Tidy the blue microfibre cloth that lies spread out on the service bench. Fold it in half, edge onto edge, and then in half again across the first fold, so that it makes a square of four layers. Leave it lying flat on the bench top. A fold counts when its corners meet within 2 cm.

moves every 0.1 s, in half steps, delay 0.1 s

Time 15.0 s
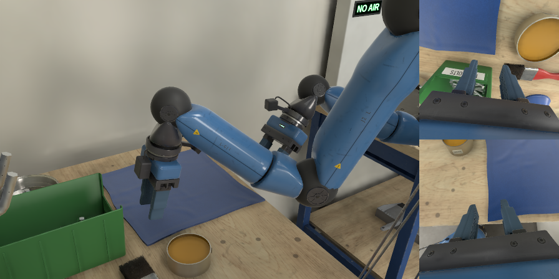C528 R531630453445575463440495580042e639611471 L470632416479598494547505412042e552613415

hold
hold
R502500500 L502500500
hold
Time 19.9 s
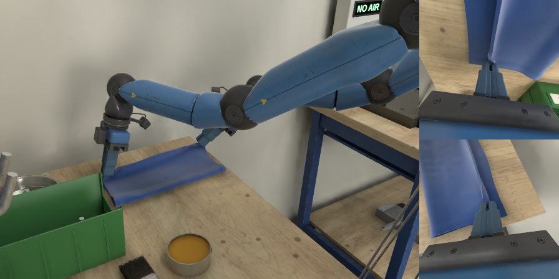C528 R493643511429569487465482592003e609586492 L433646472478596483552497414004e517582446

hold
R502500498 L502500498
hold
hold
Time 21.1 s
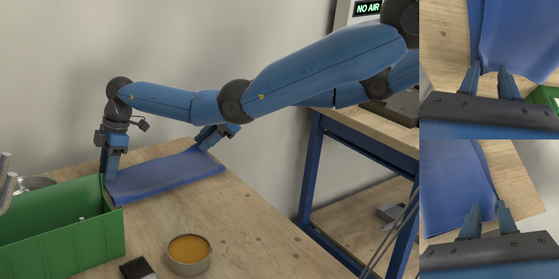C528 R493643511429569488466481592044e608585492 L433647472478596483552497414044e517581446

hold
hold
hold
R502494500 L500494500
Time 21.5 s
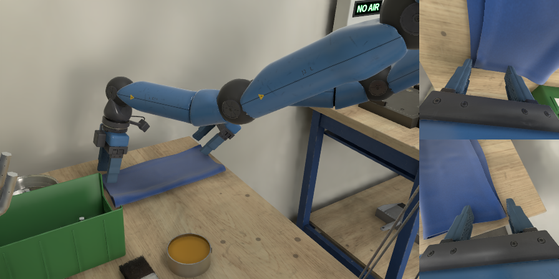C528 R493644511429569487466481592061e608585492 L433647472478596483552497414061e517581446

R502480502 L500474500500506500500
R503464506 L502452498500512500500
R508456513 L503442492502528498500
R514458521 L505442487504544498496
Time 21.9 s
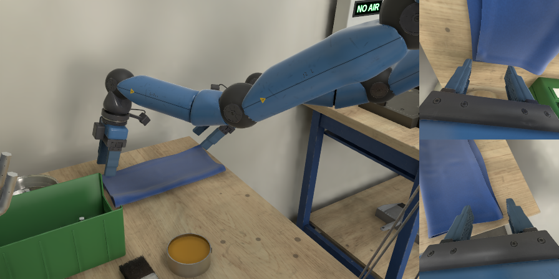C528 R494637513429569488466481592061e610587493 L433638471477596487541497409061e518585444

R515468525 L507458487506550497500
R515478526 L505472487506552495493
R515486526 L503484488504552496500
R515490526 L505490487504552496497
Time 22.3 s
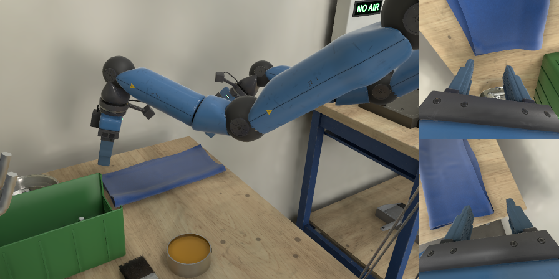C528 R497631518429569488466481592061e613589495 L434631469477597500502500400054e520589439

R515492528 L505496489504552496500
R515494528 L505498487501550494500
R515494528 L507502487501550494500
R515494528 L507506487502552496496
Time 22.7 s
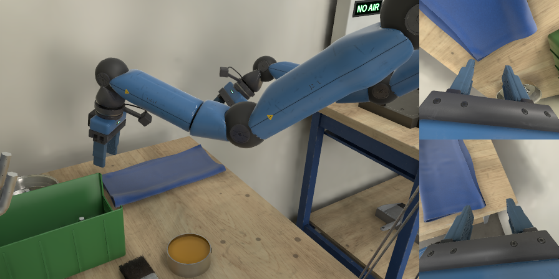C528 R500630525429569488466481592061e614589498 L435630466483598510463503407051e519590435

R517494528 L507512487501552494500
R517496530 L507518487501552494500
R518494532 L507524487499552494500
R518492534 L505528489499550494500
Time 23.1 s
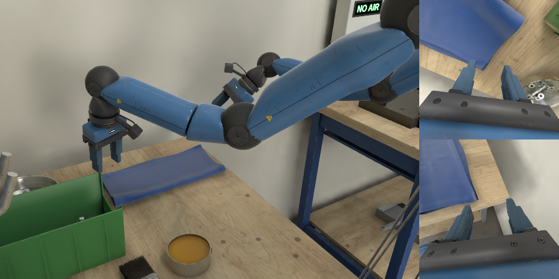C528 R504629532429569488466481592061e616590501 L437635463492598516430506429047e517588432

R515490528 L503528492500540496500
R512490521 L503526494500526498500
R507494511 L502514498500512500500
hold
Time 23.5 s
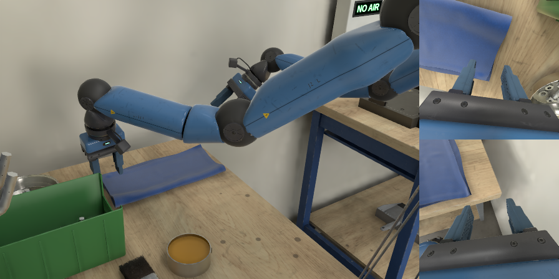C528 R507627537429569488466481592061e617590503 L437640462498599517416507446047e515587431

hold
R500498500 L502528500
L502556500
R500500500 L502554502
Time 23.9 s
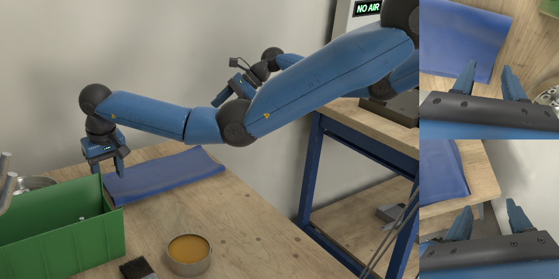C528 R507627537429569488466481592061e617589503 L437646462498599517416507446047e516587431

L500534502500500500485
L504516504
L511502505500500500471
L515502508
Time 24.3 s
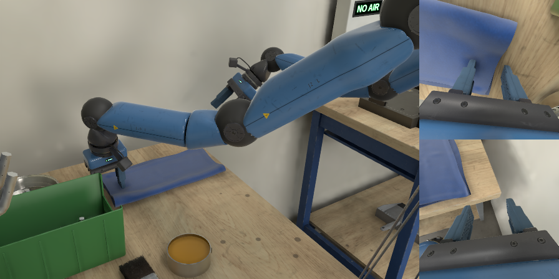C528 R507627537429569488466481592061e617589503 L438650463498599517416508446037e516587432

L515502508500500500471
L513502507
L511504505500500500495
L509504505
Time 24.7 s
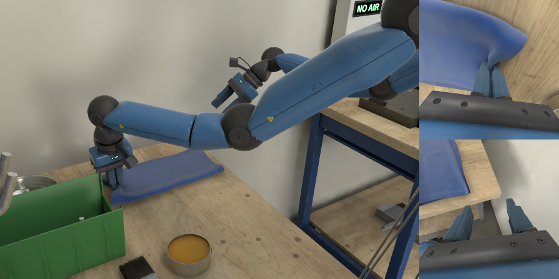C528 R507627537429569488466481592061e617589503 L441650465498599517416507446007e519590432

L508504503
hold
hold
hold
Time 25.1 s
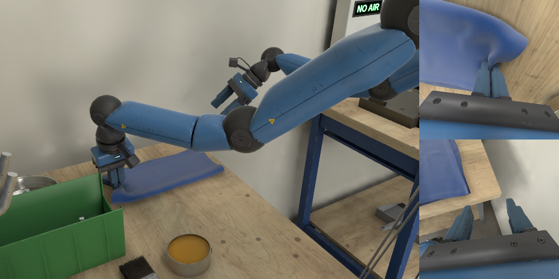C528 R507627537429569488466481592061e617589503 L441650465498599517416507446007e519591432

hold
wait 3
L511486505500500502500
L519466512503500506500
L528444519505500509500
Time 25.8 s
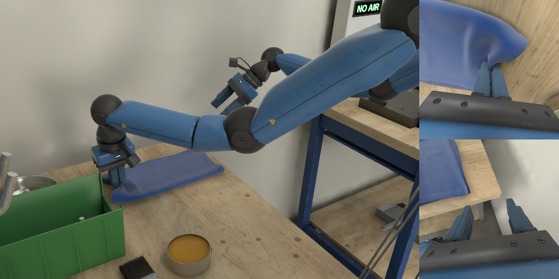C528 R507627537429569488466481592061e617589503 L443648466496598517416506446007e522594432

L539428524506502513500
L545422527506502515500
L548424529506502513500
L550430531506502513500
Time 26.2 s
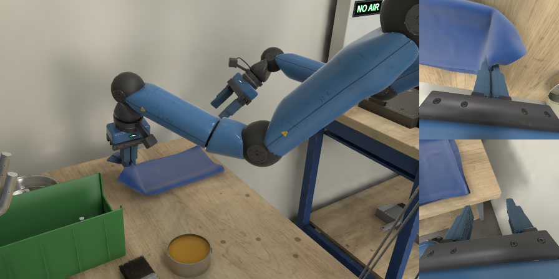C528 R507627537429569488466481592061e617589503 L451632471486597521415499447007e532601433

L554436534506502513500
L563446537506504513500
L569458541503504512500
L573482544499504508500
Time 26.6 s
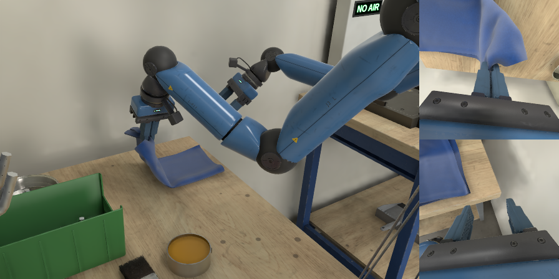C528 R507627537429569487466482592061e617589503 L464619479476594525414492449007e541606435

L576506546497504506500
L571530542494502503500
L567546539492502499500
L560558536489502495500
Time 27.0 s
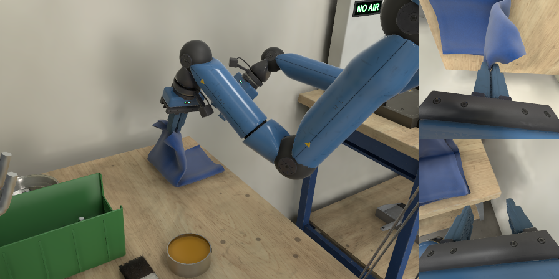C528 R507627537429569488466481592061e617589503 L480622489473594522414487451007e552611437

L556566530489502495500
L551572528491500495500
L547572525491500493500
L534554518491502495500
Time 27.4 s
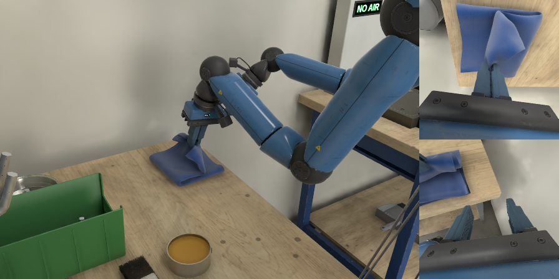C528 R507627537429569488466481592061e617589503 L492638496477596515413487452007e559613437

L521536512
L509518505
L502504500500500500500
hold
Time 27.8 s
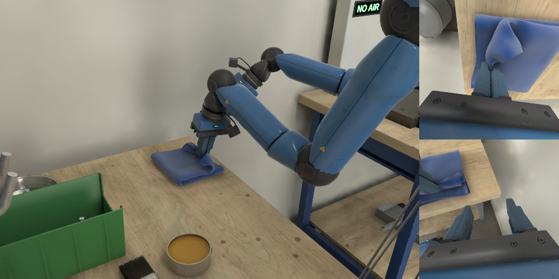C528 R507627537429569488466481592061e617589503 L496645498479597512413487453007e561614437

hold
hold
L487480493502500502500
L474458485504500504500
L459440476508500503500
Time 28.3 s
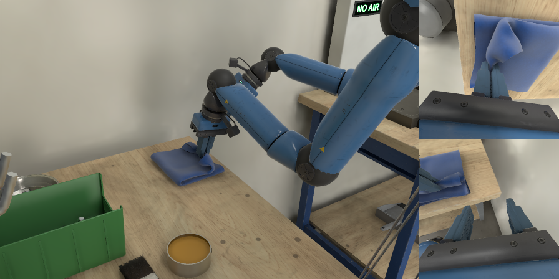C528 R507627537429569488466482592061e617589503 L494641497478597514413487453007e559613437

L449432472509500505500
L444430466509500507500
L442432466511500505500
L437442463510498503500
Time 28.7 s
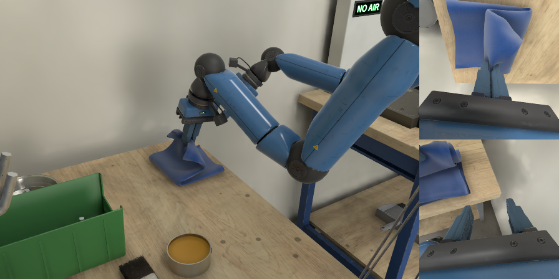C528 R507627537429569488466481592061e617589503 L483627491474594521413487452007e551611436

L433452461508498501500
L442472464506498499500
L459490476
L496498496
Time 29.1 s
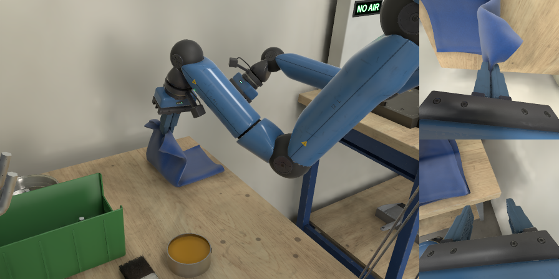C528 R507627537429569488466481592061e617589503 L469618483474593526414490450007e543607435

L530504517498500502500
L556522532494500503500
L569540541490502501500
L567556539490502497500
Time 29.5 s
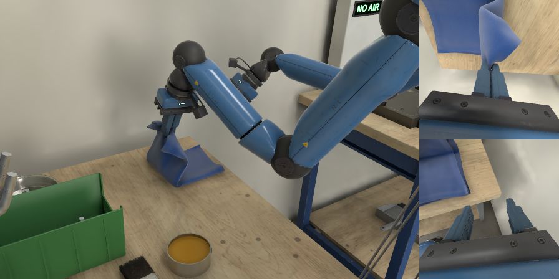C528 R507627537429569488466481592061e617589503 L477622487473594523414488451007e550610436

L560568536489502495500
L556574530489500495500
L549574527489500495500
L536558520491502495500
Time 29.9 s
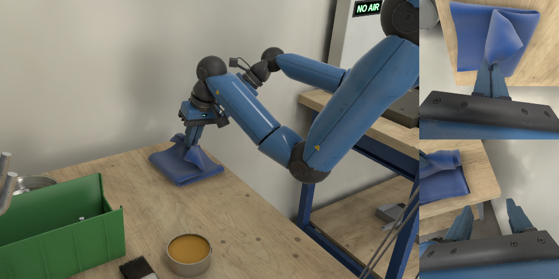C528 R507627537429569488466481592061e617589503 L490637495477596515413487452007e558613437

L523538511496500496500
L511518505
hold
hold
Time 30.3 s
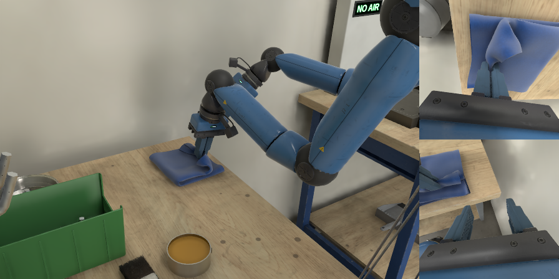C528 R507627537429569488466481592061e617589503 L494644497479597512413487453007e560614436

hold
hold
L500500500500502500540
L502500500500502500540
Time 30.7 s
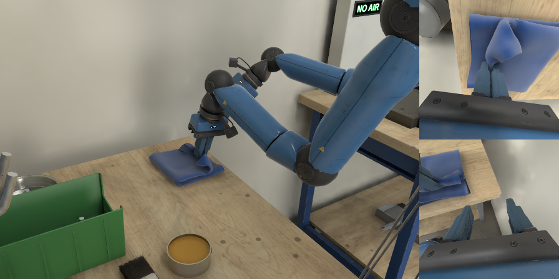C528 R507627537429569488466481592061e617589503 L494644497479597513413487453007e560614436

L502500500500500500540
L500498500500500500540
L500498500500500500540
L500500500500500500537
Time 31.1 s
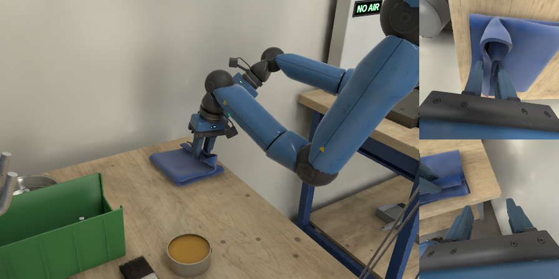C528 R507627537429569488466481592061e617589503 L494644497479597513413487453039e560614436

hold
hold
hold
hold
L502486500
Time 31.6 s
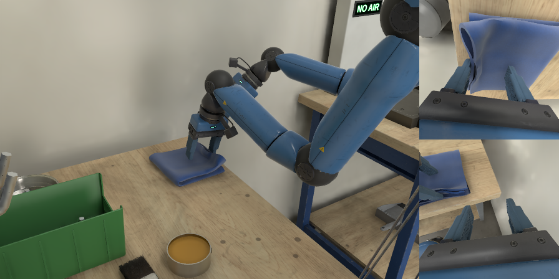C528 R507627537429569488466481592061e617589503 L494645497479597513413487453062e560614436

L504464500500500502500
L508442497505500506515
L518426496509502511500
L529420493512504517532
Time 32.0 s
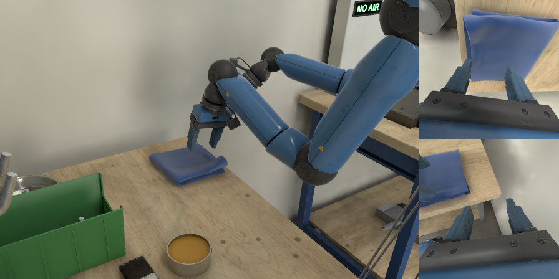C528 R507627537429569487466482592061e617589503 L496633497475595516413485453071e561614436

L535420492512504519500
L533432492510504517500
L523450493507502511500
L512470497505500506500
